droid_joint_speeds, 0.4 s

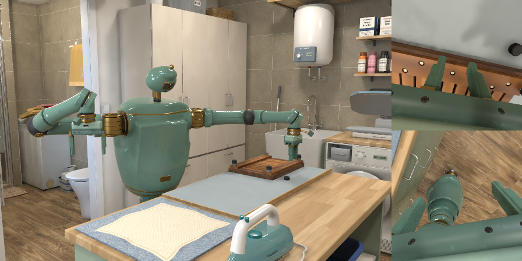R joints 99 102 -59 133 -127 147 -173, 267 -420 212, 0 0 -100, -50 -87 0, 110. L joints 96 72 -82 72 126 -116 52, 487 565 95, 0 0 -100, 25 -97 0, 36. Torso joints 288. Base. Camera 1649 -880 497, -81 58 -14, 58 81 0

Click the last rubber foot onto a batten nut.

[0.00, 0.00, 0.03, 0.00, -0.01, 0.03, -0.02, 0.00, 0.04, -0.38, -0.21, 0.13, -0.08, 0.24, 0.39, 0.67, -0.004, 0.000, 0.000, 0.000]
